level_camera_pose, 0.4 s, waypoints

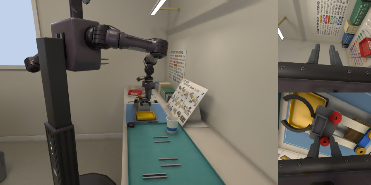R 77 340 1148, 0 100 0, -52 0 85, 24. L -293 91 1433, 89 -1 46, 1 100 0, 24. Base. Camera 1349, 0 26 97, 100 -2 0
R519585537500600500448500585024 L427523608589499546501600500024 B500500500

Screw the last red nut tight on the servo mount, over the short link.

R519585536499600500452500588039
